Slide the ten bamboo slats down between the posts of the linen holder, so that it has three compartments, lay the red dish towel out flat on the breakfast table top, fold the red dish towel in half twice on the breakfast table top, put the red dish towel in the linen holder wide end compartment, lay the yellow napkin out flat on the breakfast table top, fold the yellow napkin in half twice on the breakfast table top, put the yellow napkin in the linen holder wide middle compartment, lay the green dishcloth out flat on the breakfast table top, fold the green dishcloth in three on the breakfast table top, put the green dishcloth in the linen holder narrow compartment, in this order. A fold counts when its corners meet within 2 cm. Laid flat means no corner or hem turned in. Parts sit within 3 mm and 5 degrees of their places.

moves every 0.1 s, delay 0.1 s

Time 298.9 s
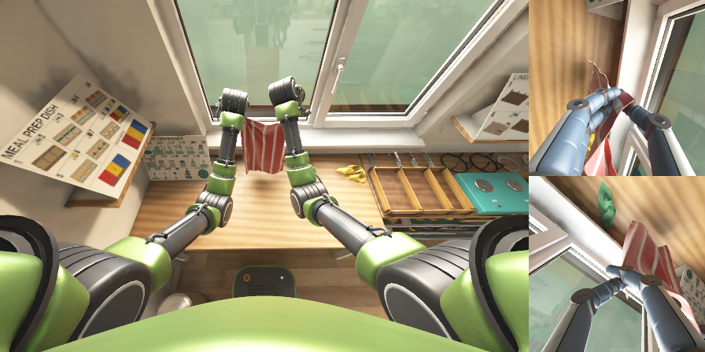C558 R526628408501594534432526431000t500511638i512494643m488517644e534627308 L473632407497594534494466594000t500505645i512497647m488496647e458633302 E500558

R499497533501516507500 L496501535
R499497534500516507500 L496501534
R500496535500516506500 L495501534
R499496532501515505500 L495502530
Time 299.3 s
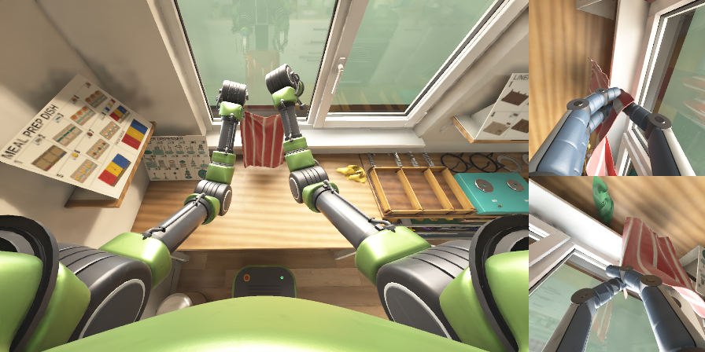C558 R526627421500594534418520446000t500511638i512494643m488517644e533618316 L471633420497594534494466594000t500505645i512497647m488496647e457627309 E500558

R499497527501513505500 L496502526
R499498520501510504500 L497501520
R500498514501507503500 L498499515
R500498508 L499499508
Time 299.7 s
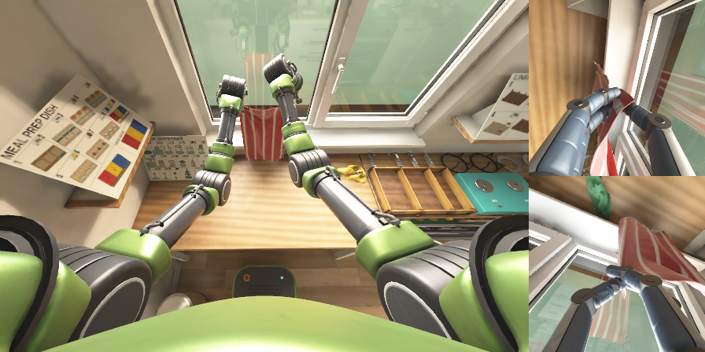C558 R525627429500594534411516457000t500511638i512494643m488517644e531606323 L470633428497594534494466594000t500505645i512497647m488496647e457621314 E500558

hold
R500498500500501500500
hold
hold
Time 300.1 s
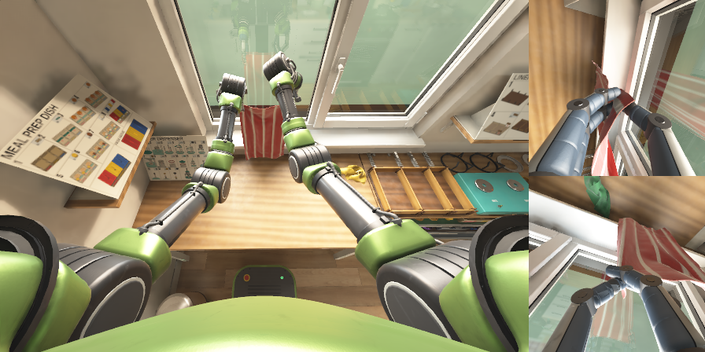C558 R525627431500594534409515460000t500511638i512494643m488517644e531603325 L469633431497594534494466594000t500505645i512497647m488496647e457619316 E500558

hold
hold
hold
hold
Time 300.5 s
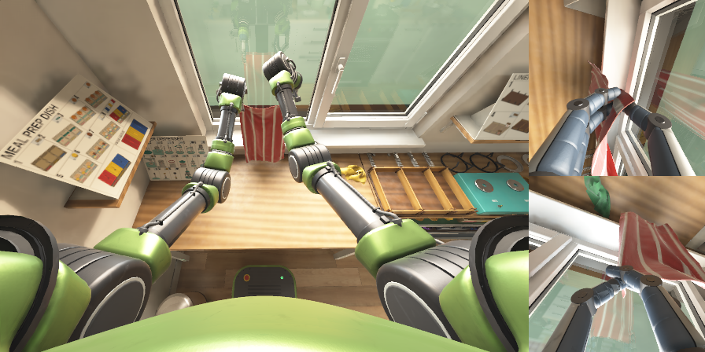C558 R525626431500594534409515460000t500511638i512494643m488517644e531603325 L469633431497594534494466594000t500505645i512497647m488496647e457619316 E500558

hold
hold
hold
hold
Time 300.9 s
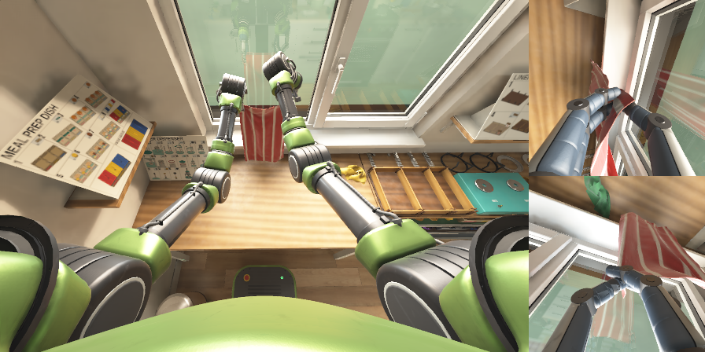C558 R525626431500594534409515460000t500511638i512494643m488517644e531603325 L469633431497594534494466594000t500505645i512497647m488496647e457619316 E500558

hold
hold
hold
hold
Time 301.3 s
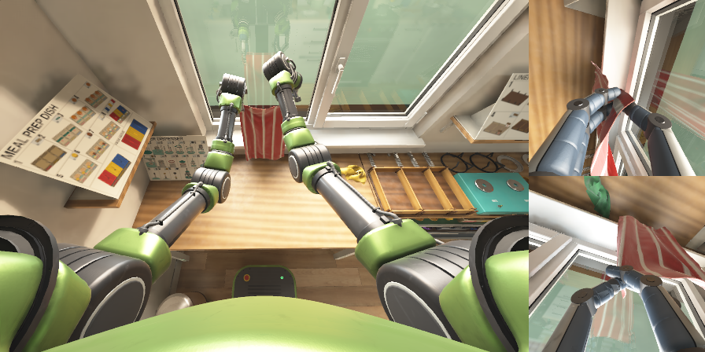C558 R525627431500594534409515460000t500511638i512494643m488517644e531603325 L469633431497594534494466594000t500505645i512497647m488496647e457620316 E500558

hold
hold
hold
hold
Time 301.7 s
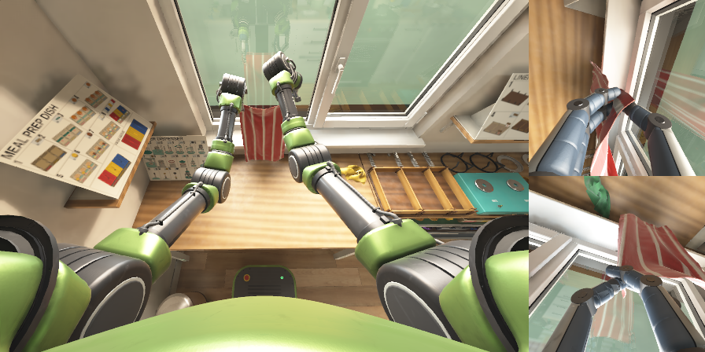C558 R525627431500594534409515460000t500511638i512494643m488517644e531603325 L469633431497594534494466594000t500505645i512497647m488496647e457619316 E500558

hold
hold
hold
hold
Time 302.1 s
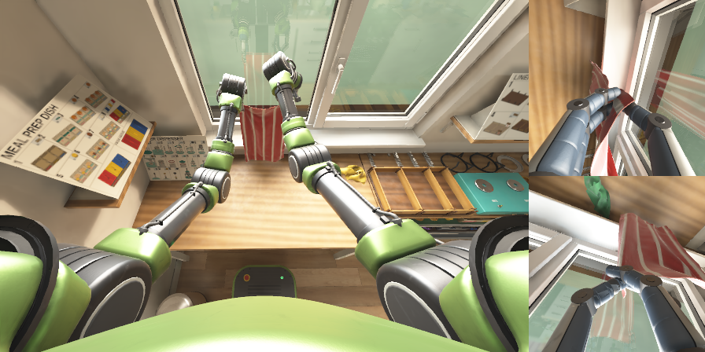C558 R525627431500594534409515460000t500511638i512494643m488517644e531603325 L469633431497594534494466594000t500505645i512497647m488496647e457619316 E500558

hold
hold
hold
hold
